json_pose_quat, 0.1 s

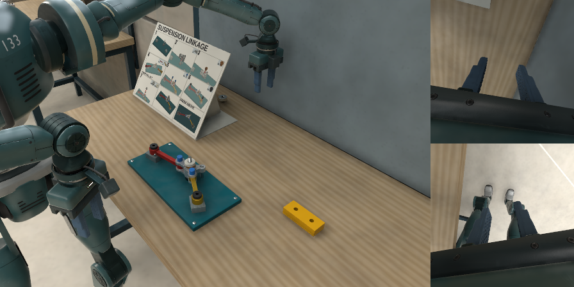R 352 26 153, 0 0 -100, 41 -91 0, 38. L 240 729 152, 0 0 -100, 12 99 0, 48. Base. Camera 859 -147 687, -56 58 -59, 72 69 -1
{"right": {"position": [0.352, 0.026, 0.153], "rotation": [0.001, -0.977, -0.211, 0.002], "gripper": 0.038}, "left": {"position": [0.240, 0.729, 0.152], "rotation": [0.001, -0.062, -0.998, -0.002], "gripper": 0.048}, "base": [0.000, 0.000, 0.000]}

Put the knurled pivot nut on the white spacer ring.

{"right": {"rotation": [0.000, -0.977, -0.212, 0.002]}, "left": {"position": [0.197, 0.734, 0.150]}}
